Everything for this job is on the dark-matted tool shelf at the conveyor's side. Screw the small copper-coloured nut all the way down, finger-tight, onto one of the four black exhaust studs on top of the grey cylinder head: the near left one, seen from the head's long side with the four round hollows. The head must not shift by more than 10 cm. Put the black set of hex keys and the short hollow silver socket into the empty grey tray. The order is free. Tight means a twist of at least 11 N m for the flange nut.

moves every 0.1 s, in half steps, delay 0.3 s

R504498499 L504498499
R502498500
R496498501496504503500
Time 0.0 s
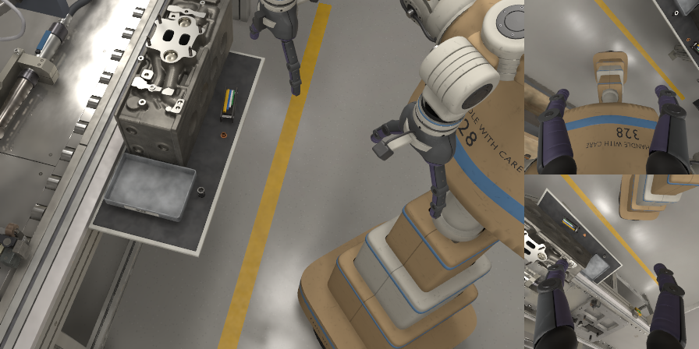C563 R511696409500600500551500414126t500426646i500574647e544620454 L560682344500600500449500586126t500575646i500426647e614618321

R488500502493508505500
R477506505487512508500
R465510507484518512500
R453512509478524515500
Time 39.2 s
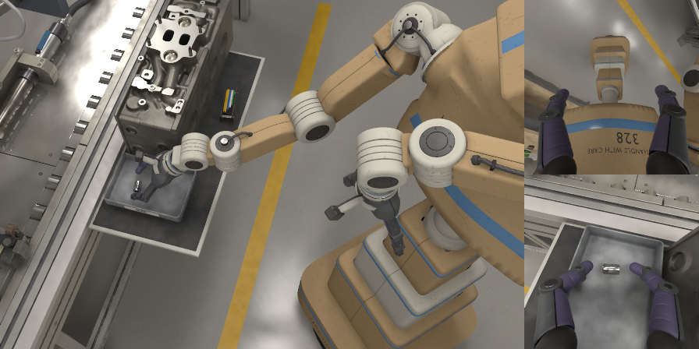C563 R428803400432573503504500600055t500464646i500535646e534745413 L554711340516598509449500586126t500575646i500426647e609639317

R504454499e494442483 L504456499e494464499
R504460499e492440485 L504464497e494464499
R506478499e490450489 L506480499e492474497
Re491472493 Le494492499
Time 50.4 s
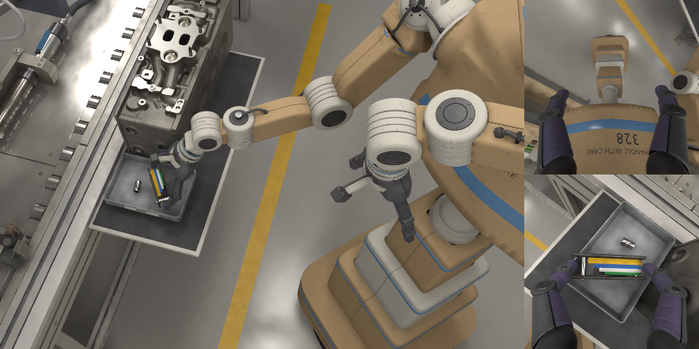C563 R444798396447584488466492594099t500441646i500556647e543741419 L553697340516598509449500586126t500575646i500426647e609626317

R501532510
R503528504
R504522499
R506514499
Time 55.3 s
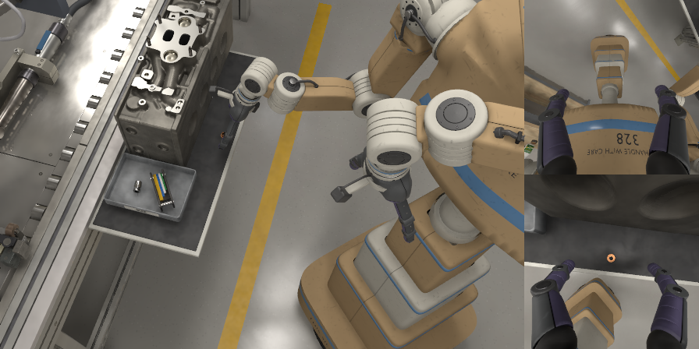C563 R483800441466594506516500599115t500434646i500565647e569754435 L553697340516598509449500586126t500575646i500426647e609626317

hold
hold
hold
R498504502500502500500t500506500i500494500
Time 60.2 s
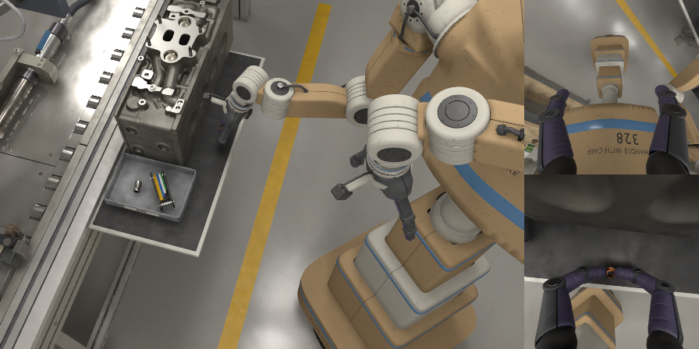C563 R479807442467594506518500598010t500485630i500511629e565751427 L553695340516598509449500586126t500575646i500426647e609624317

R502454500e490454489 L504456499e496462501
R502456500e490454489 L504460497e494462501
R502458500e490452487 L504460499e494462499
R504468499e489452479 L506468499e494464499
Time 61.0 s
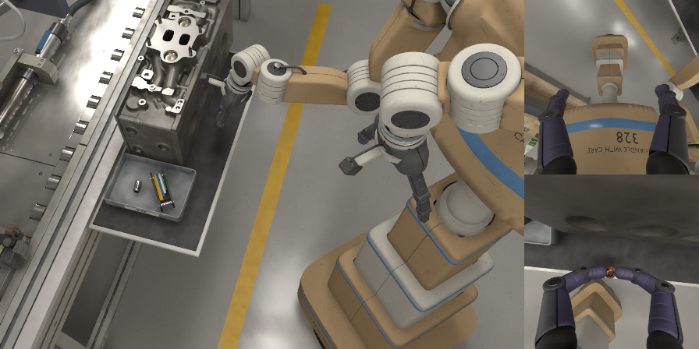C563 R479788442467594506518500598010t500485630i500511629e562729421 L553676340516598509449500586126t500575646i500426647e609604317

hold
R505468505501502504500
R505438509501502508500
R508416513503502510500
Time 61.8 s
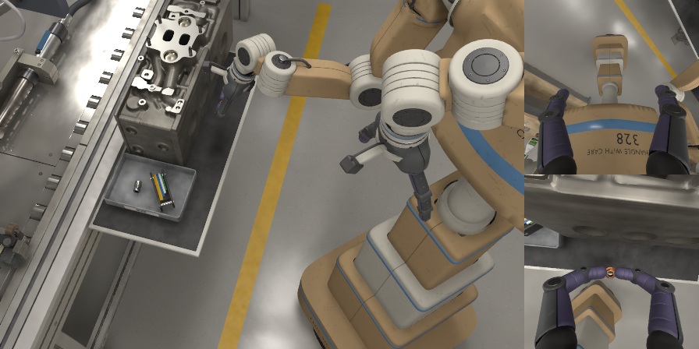C563 R480778444462592508519499598010t500485630i500511629e564731427 L553676340516598509449500586126t500575646i500426647e609604317

R474406534498502500500
R457428540497504494500
R446448548496504488500
R444468546496502488500t500502500i500497499
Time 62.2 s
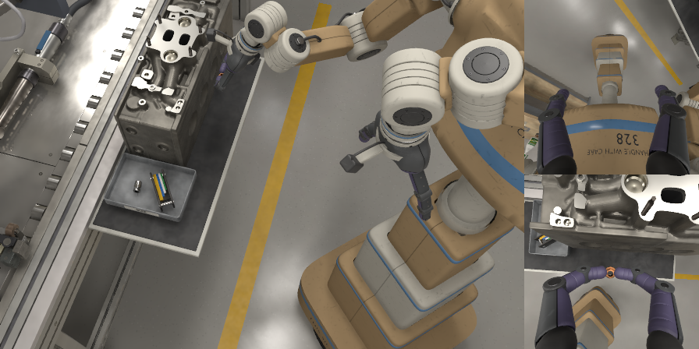C563 R478754450456589510522500598009t500485630i500511629e557724459 L554676341516598509449500586126t500575646i500426647e609604317

R449482539498502488500
R463492527499500490500
R476494519499500494500t500503499i500496498
R489494510i500495497
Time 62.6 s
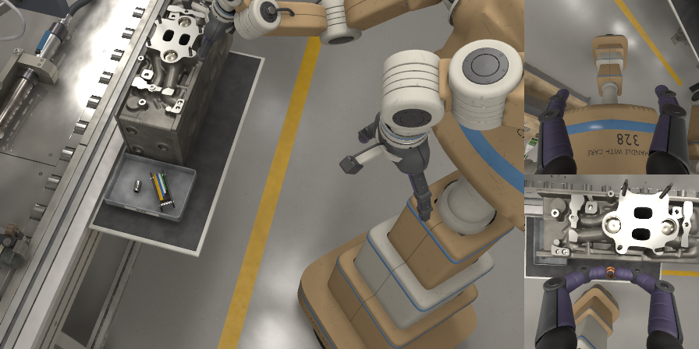C563 R467745460463592509524500597009t500486630i500511630e542717454 L553676340516598509449500586126t500575646i500426647e609604317

Ri500496498
Rt500502499
hold
R502498500
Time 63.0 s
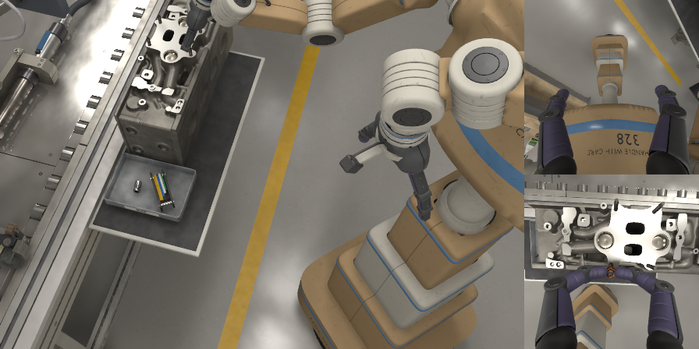C563 R462745464467594508524500597009t500486630i500511630e538714452 L553676340516598509449500586126t500575646i500426647e609604317

R499510504
R497520505
R500520502
R502514502
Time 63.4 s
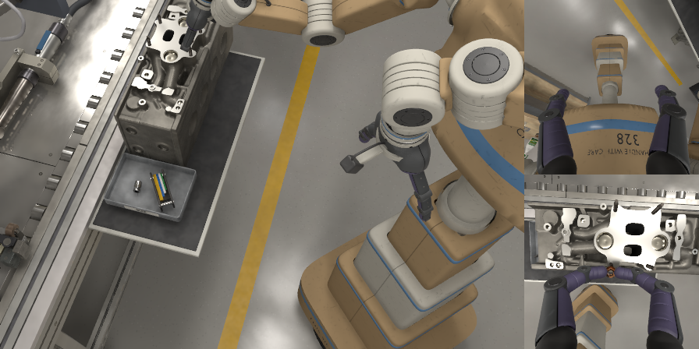C563 R461745464467594508524500597009t500486630i500511630e538715451 L553676340516598509449500586126t500575646i500426647e609604317

R504506499
hold
hold
R504496499
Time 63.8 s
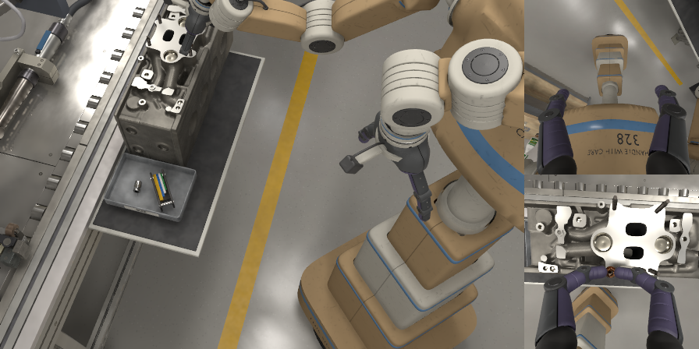C563 R461750465467594508524500597009t500486631i500511630e538716448 L553676340516598509449500586126t500575646i500426647e609604317

hold
R504496497
R505494495
R505494495
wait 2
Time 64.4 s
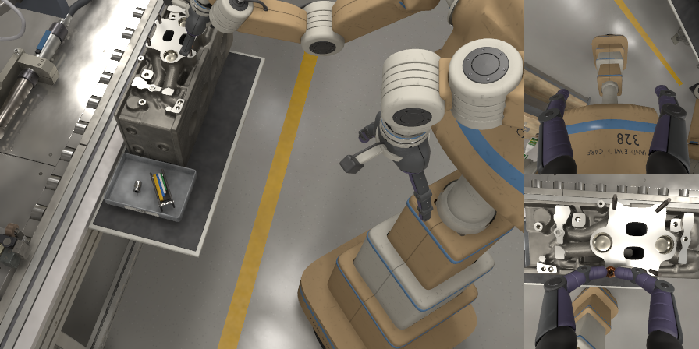C563 R461750464467594508524500597009t500486631i500511630e538716448 L553676340516598509449500586126t500575646i500426647e609604317

hold
R504498499
R504500499
R504500497
R504500497
R504502499
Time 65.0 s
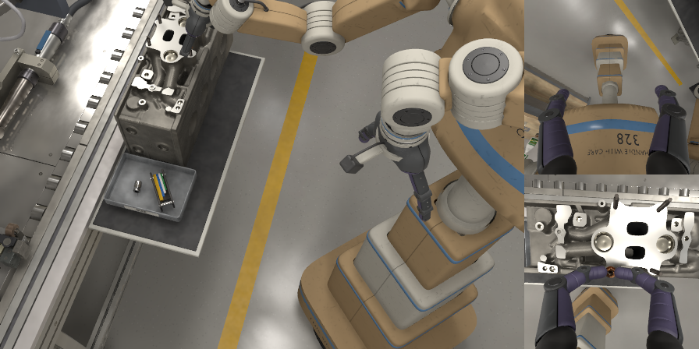C563 R461750464467594508524500597009t500486631i500511630e538716448 L553676340516598509449500586126t500575646i500426647e609604317

R504502499
R504502499
R504502499
hold
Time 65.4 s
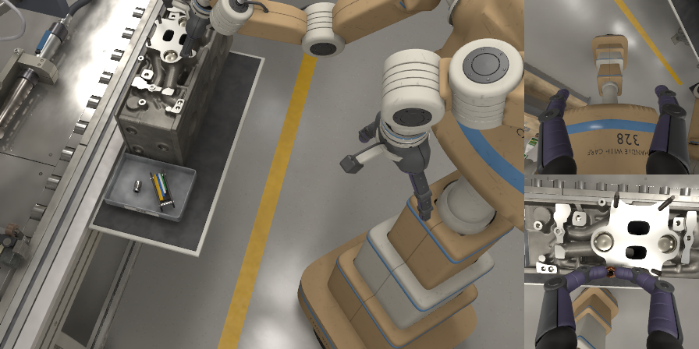C563 R461751464467594508524500597009t500486631i500511630e538716446 L553676340516598509449500586126t500575646i500426647e609604317

hold
R504498497483546496500t500503498i500494497
R504498499468592490500t500505497i500492495
R504498499464610489500t500505497i500490494
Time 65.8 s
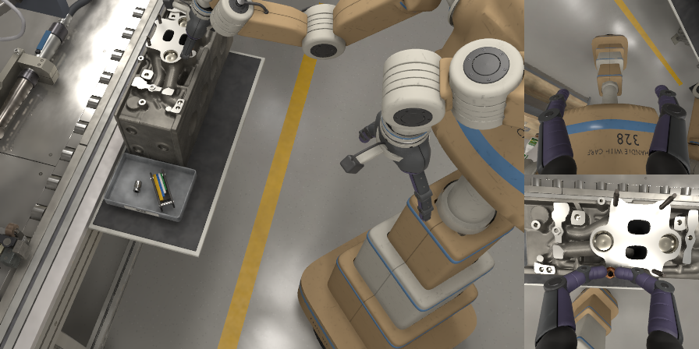C563 R461752464467594508524500597009t500486630i500511630e538717446 L554676340516598509449500586126t500575646i500426647e609604317

R504498497468610488500t500506497i500489494e459458496
R505496495472612488500i500490495
R507496493476612485500t500504498i500491496e462456485
R505496491480616485500t500503498e457446478
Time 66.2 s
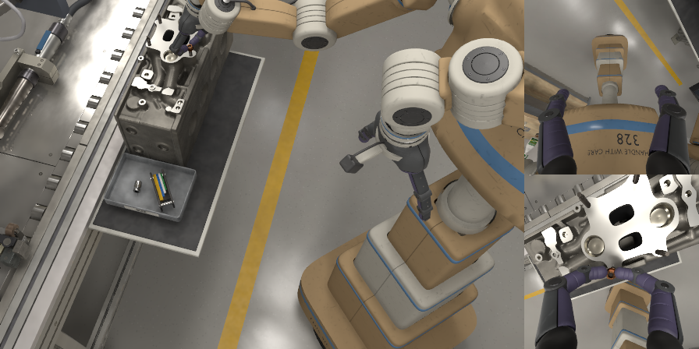C563 R461753465477597506578514561008t500487629i500511629e530708447 L553676340516598509449500586126t500575646i500426647e609604317

R501494492484614486500i500492497e453434470
R499494492489614491500t500501500i500494499e459438469
R499496492494606497500
R499496492496568501500
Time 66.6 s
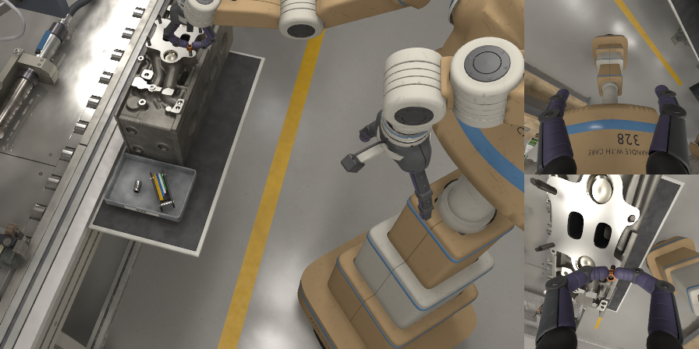C563 R463753465491600502597509479007t500489629i500512629e522697444 L554676340515598509449500586126t500575646i500426647e609604316

R499498494500524500500
R499498494
hold
Rt500501499i500496499
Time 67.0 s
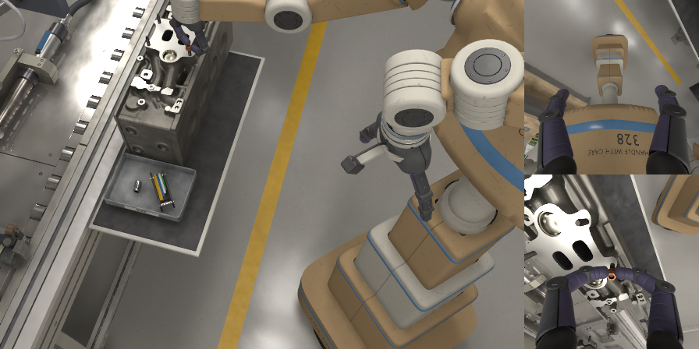C563 R463753464494600501568504427008t500488630i500512630e518691441 L554676340516598509449500586126t500575646i500426647e609605317

Ri500498500
Rt500499500i500501500
Rt500497500i500503500
R499498496t500494500i500504500
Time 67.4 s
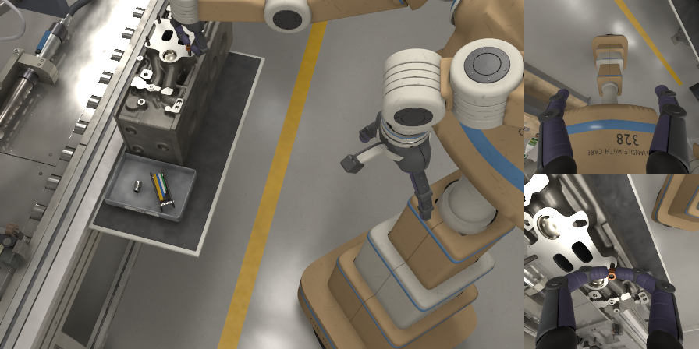C563 R463753464495600501567504426008t500488630i500512630e518691441 L554676340516598509449500586126t500575646i500426647e609605317

Rt500490500i500507500
Rt500493500i500508501
R506494501500500502500i500507501
Ri500502501
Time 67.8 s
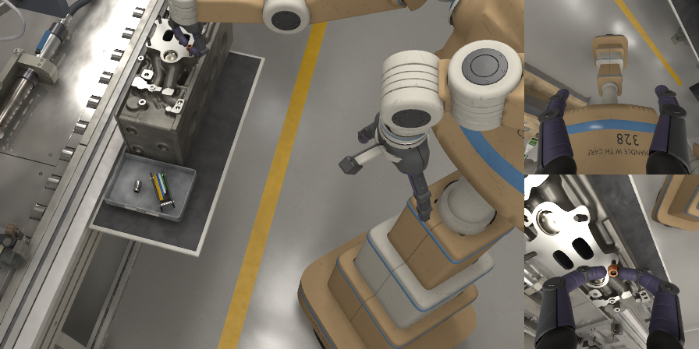C563 R462753463495600501568504426016t500484630i500517629e518691441 L553676340516598509449500586126t500575646i500426647e609605317

R508494499i500499500
R508494497i500498500
R506486497
R506472497
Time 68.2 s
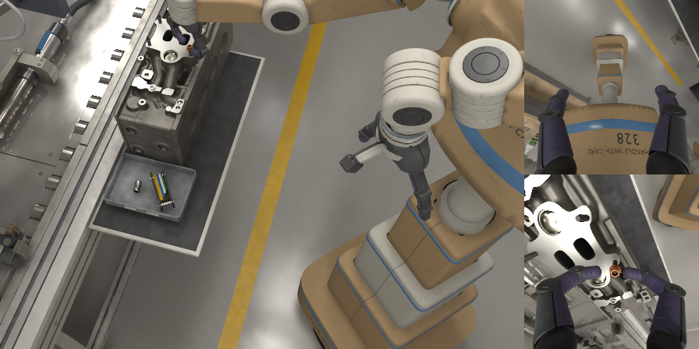C563 R462753464494600501567505426029t500478630i500523631e518691441 L554676340516598509449500586126t500575646i500426647e610604317

R508456501e493480509
R508448501e502494526
R510462499e505504523
Re503504510
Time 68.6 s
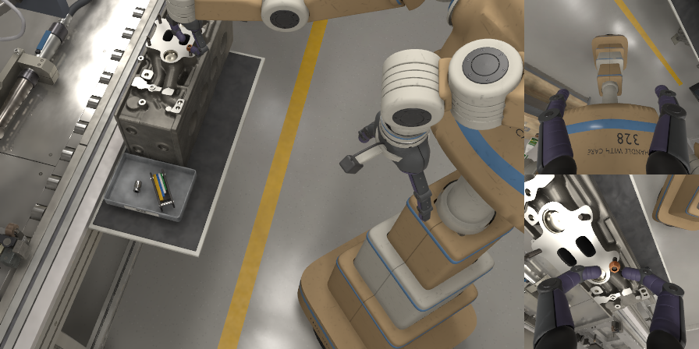C563 R462750464494600501568505427027t500478630i500522630e517690441 L553676340516598509449500586126t500575646i500426647e609604317

hold
hold
hold
Rt500500501
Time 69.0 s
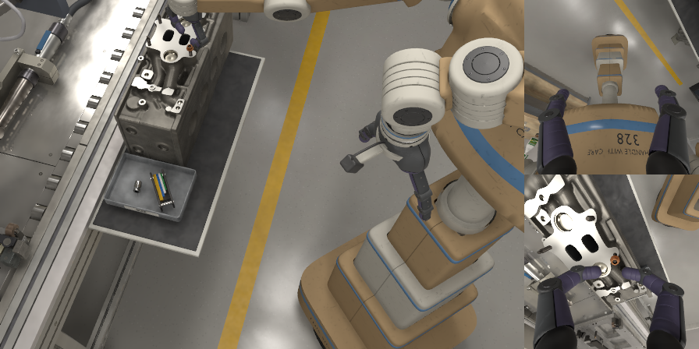C563 R462745464494600502568505426027t500478630i500521630e518690445 L553676340516598509449500586126t500575646i500426647e609604317

Rt500494506i500506506
Rt500479515i500522515
Rt500463517i500540517
Rt500458510i500545510
hold
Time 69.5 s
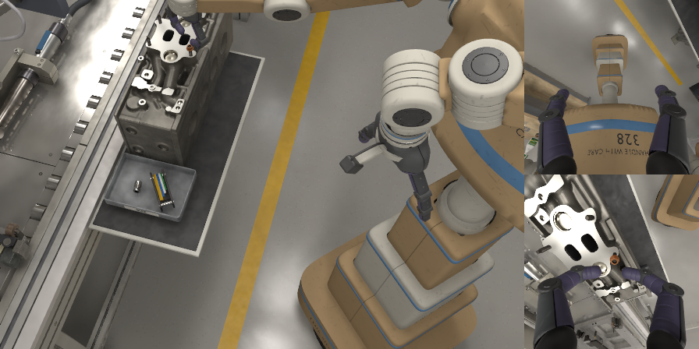C563 R462745464494600501568505426033t500475633i500524634e518690445 L553676340516598509449500586126t500575646i500426647e609604317

Rt500482498i500516498
hold
hold
R508494499502452500500t500504500i500495500e516532516
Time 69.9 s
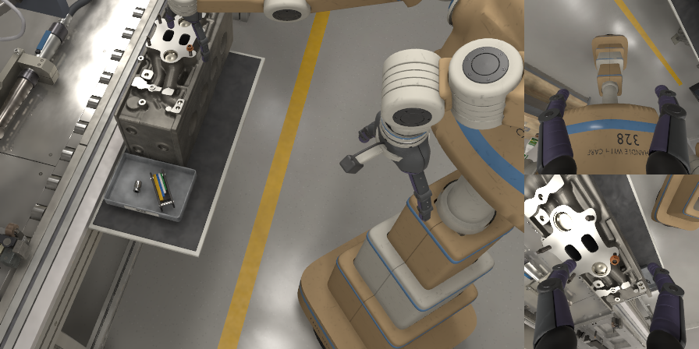C563 R462745464494600501568505426119t500433647i500569648e518690445 L553676340516598509449500586126t500575646i500426647e609604317

R508494497504402499500t500513500i500488500e532556530
R510494501506384499500i500488500e529548520
R508494501506384499500t500510499i500489499
R506496499506384499500t500507500i500489500
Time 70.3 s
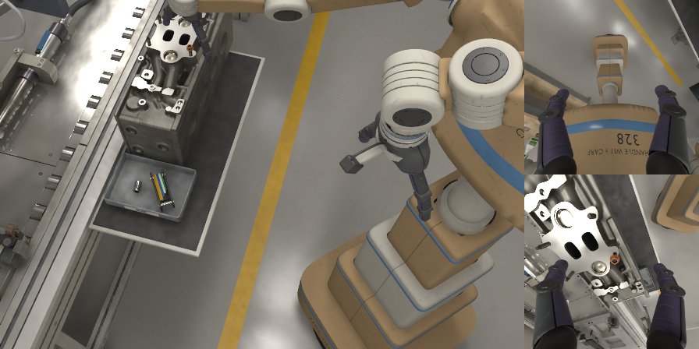C563 R462745464494600501577505436126t500426646i500572647e519692447 L553676340516598509449500586126t500575646i500426647e609604317

R504496497506382499500t500505500i500489500
R504496497506384499500t500505500i500488500
R504496499506384501500t500506500i500489500
R504498499506386501500t500507500i500488500
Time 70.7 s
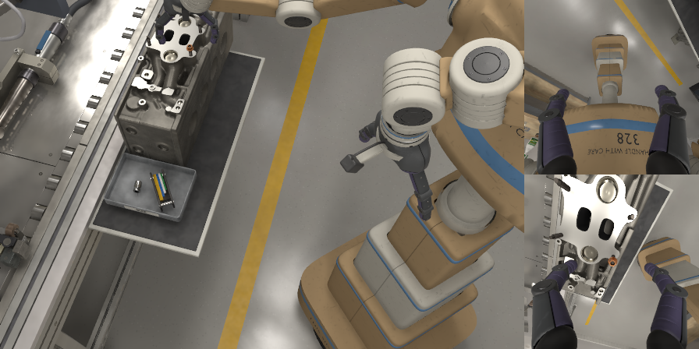C563 R462744464495600501596504529097t500442646i500555647e525701450 L553676340516598509449500586126t500575646i500426647e609604317

R506498499506384499500t500508500i500488500
R506498499506386499500t500508500i500488500
R504500499506384499500t500508500i500488500
R504502499506384499500t500508500i500488500
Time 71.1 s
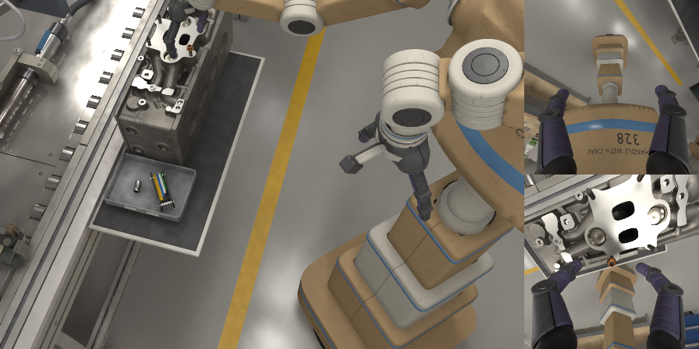C563 R462744464495600502538500592076t500449646i500542647e528705450 L553676340516598509449500586126t500575646i500426647e609604317

R504502497506386499500t500509500i500488500
R504502499506384499500t500511500i500494500
R504502499506382497500t500512500i500495500
R506504499506384497500t500512500i500498500
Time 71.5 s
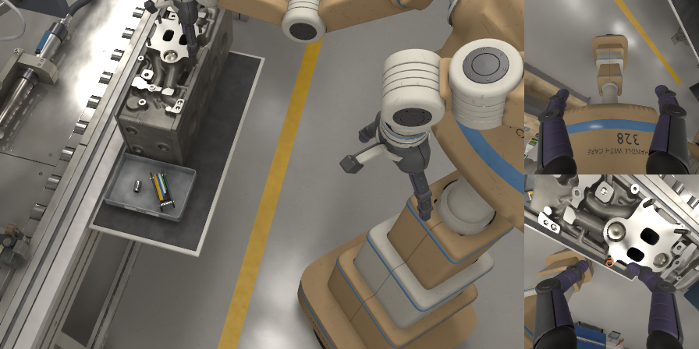C563 R462745463495600502455496589053t500459646i500528647e529707448 L553676340516598509449500586126t500575646i500426647e609604317

R506504499506384499500t500502500i500494499
R504504499506382499500t500509497i500484494
R504502497506382499500t500503499i500497499
R504502497506382499500t500510498i500491497
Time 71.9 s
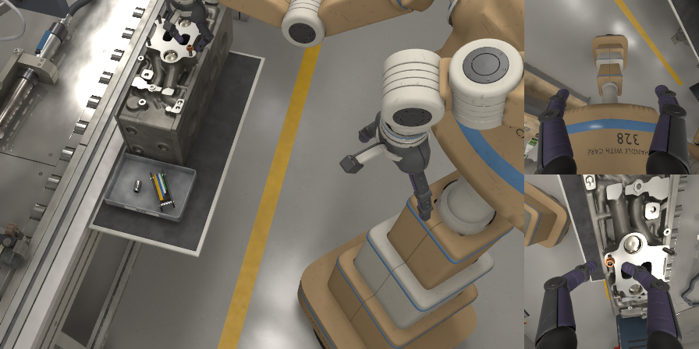C563 R462747463495600502403495522033t500473646i500522647e529707446 L553676340516598509449500586126t500575646i500426647e609604317

R504502499506382499500t500501502i500509503
R504502499506382497500
R504502499508382497500i500509503
R504498499506386499500t500499500
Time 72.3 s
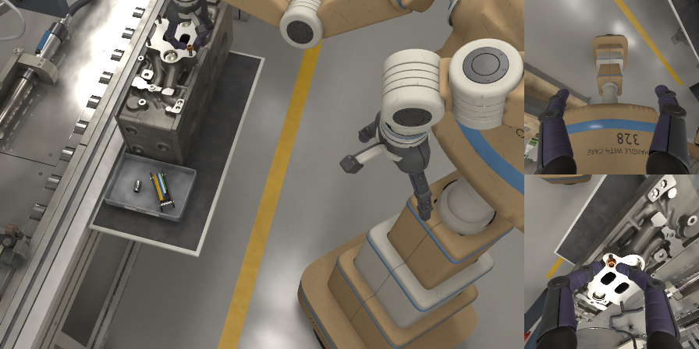C563 R462748463494600502415496448020t500478645i500514644e528707445 L553676340516598509449500586126t500575646i500426647e609604317

R504496499506382499500
R504496499506384499500
R506496497506390499500
R506494499504430499500
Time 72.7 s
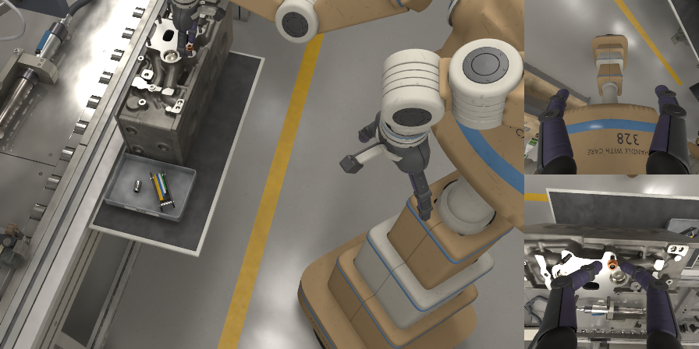C563 R463750463495600501496501400027t500478646i500522647e525703447 L553676340516598509449500586126t500575646i500426647e609604317

hold
hold
hold
hold
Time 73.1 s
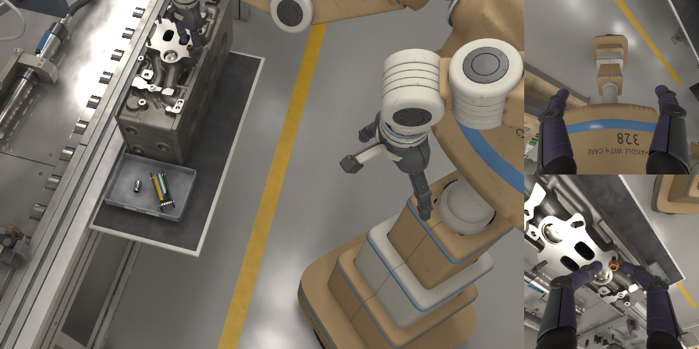C563 R462750464494600502557504418028t500478646i500522647e524699449 L553676340516598509449500586126t500575646i500426647e609604317

R506494497500500500500
R508494497
hold
R508494499
hold
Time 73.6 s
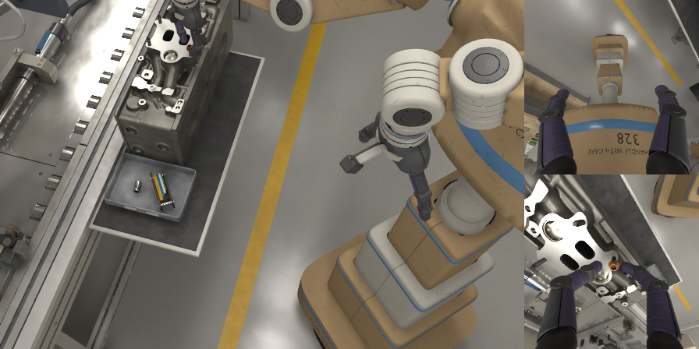C563 R463749464495600501557504418028t500478646i500522647e524699449 L553676340516598509449500586126t500575646i500426647e609604317

hold
Rt500505500i500494499
hold
Rt500505500i500494500
Rt500505500i500495500
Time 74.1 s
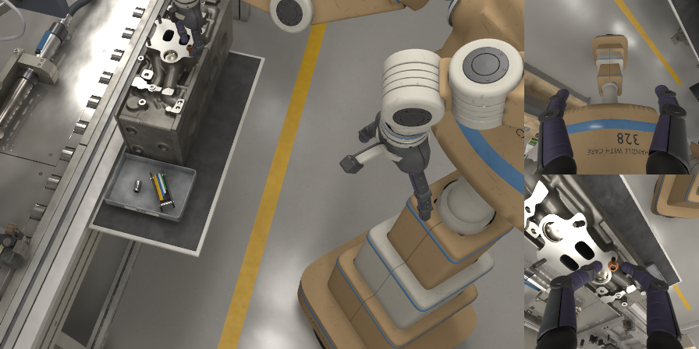C563 R463749464495600501557504418028t500478646i500522647e524699448 L553676340516598509449500586126t500575646i500426647e609604317

Rt500505500i500495500
Rt500505500i500500499
Rt500505500i500501499
Rt500502500
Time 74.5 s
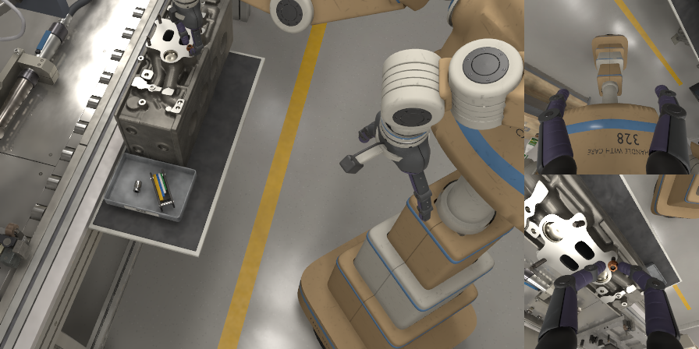C563 R463749464495600501557504418015t500485646i500516647e524699448 L553676340516598509449500586126t500575646i500426647e609604317

Rt500503498i500492498
Rt500507497i500486496
R506496497500508500500t500510495i500482493
R506496497498548500500i500484494
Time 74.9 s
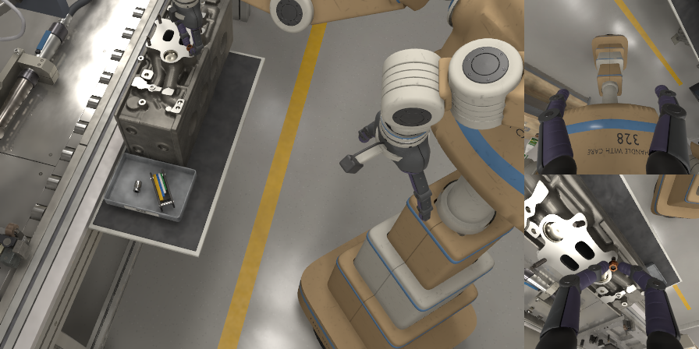C563 R463749464495600501557504418012t500489646i500517646e524699448 L553676340516598509449500586126t500575646i500426647e609604317

R506496499494592503500
R504496499494612503500
R504496497494618503500
R504496497494618503500
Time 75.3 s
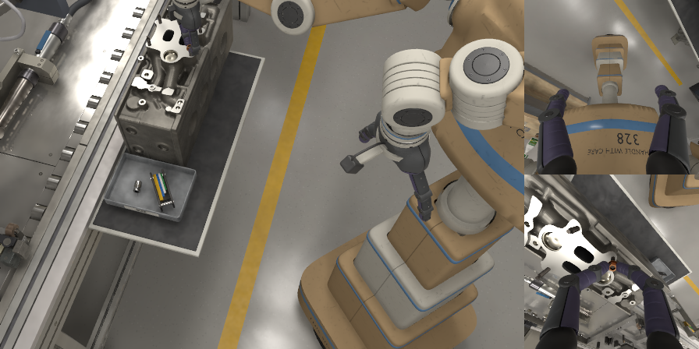C563 R463749463495600501525503403008t500489645i500513646e525702447 L553676340516598509449500586126t500575646i500426647e609604317

R504496497494616503500
R504498497494618503500
R504498497494616503500
R504498497494614501500
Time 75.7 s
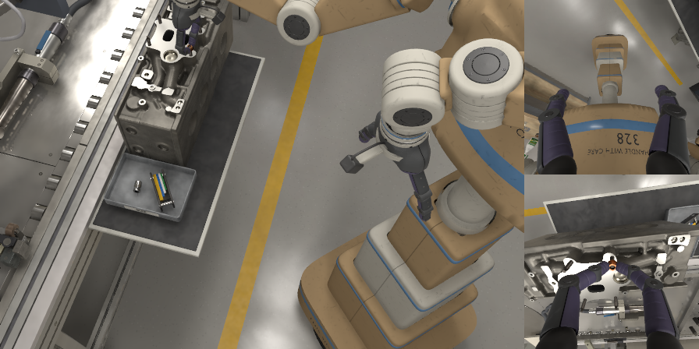C563 R463749463495600502441498419008t500489645i500513646e528706446 L553676340516598509449500586126t500575646i500426647e609604317

R504498499494616501500
R504498499494616503500
R504496499494618503500
R502498500494616503500
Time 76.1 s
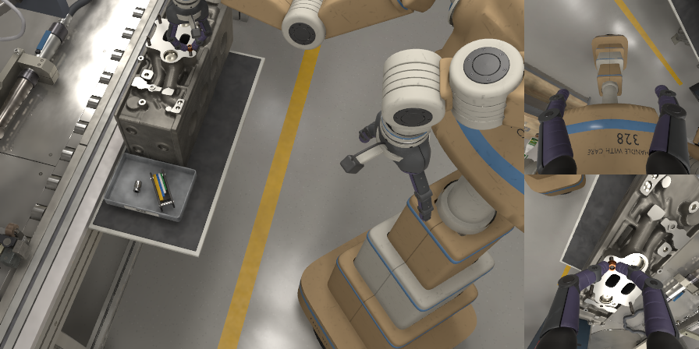C563 R463749463495600502400495493007t500489645i500513646e529708446 L553676340516598509449500586126t500575646i500426647e609605317

R504498499494618503500
R504496499494618503500
R504496499494618501500
R504496499494616501500
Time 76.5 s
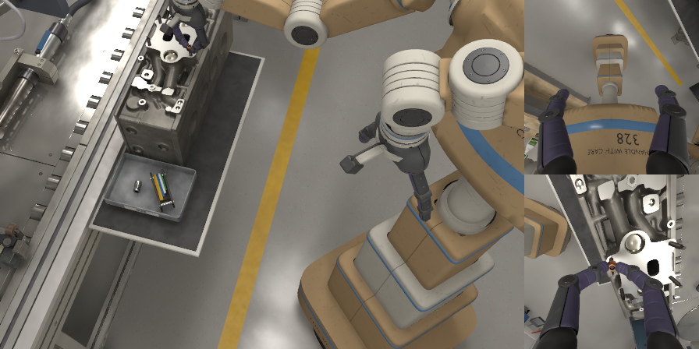C563 R462749463495600501431495572007t500489645i500513646e530708447 L553676340516598509449500586126t500575646i500426647e609605317

R504498501494618503500
R504498501494618503500
R504496501494614501500
R504496499494618501500
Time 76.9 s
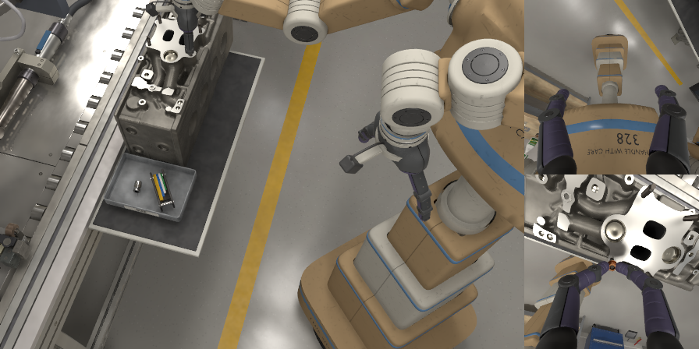C563 R462749463495600501502499600008t500489645i500512646e529707448 L553676340516598509449500586126t500575646i500426647e609604317

R504498499496616501500
R504496499494618501500e485482492
R506496499494618501500
R506496499494616503500
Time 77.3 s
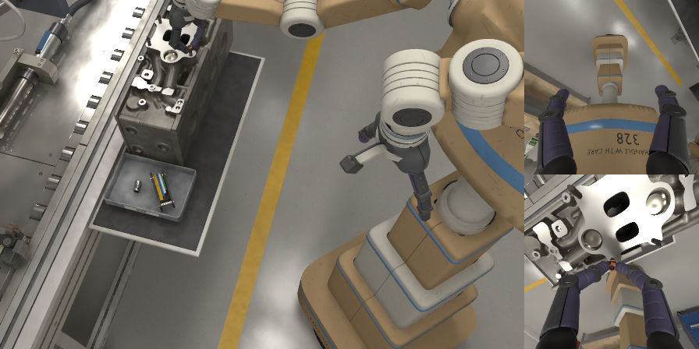C563 R462750464495600501583504555007t500488645i500512646e526703449 L553676340516598509449500586126t500575646i500426647e609604317

R506498499494618503500
R506498499494618501500
R504496499494610501500
R504496499496570501500
